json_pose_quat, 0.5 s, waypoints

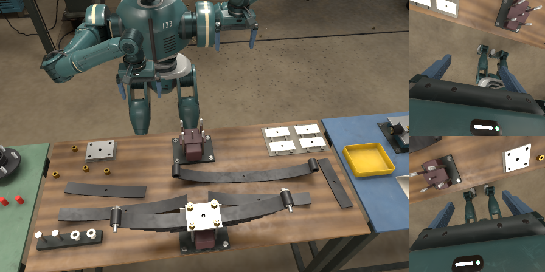R 415 -35 268, 0 0 -100, 0 -100 0, 110. L 302 295 372, 1 -1 -100, 7 -100 1, 110. Base. Camera 1222 109 1004, -63 6 -77, 8 100 1
{"right": {"position": [0.415, -0.035, 0.268], "rotation": [0.000, -1.000, 0.000, 0.000], "gripper": 0.110}, "left": {"position": [0.302, 0.295, 0.372], "rotation": [0.005, 0.999, 0.033, 0.004], "gripper": 0.110}, "base": [0.000, 0.000, 0.000]}

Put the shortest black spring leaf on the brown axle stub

{"left": {"position": [0.287, 0.361, 0.337], "rotation": [0.085, 0.944, 0.319, 0.003]}}
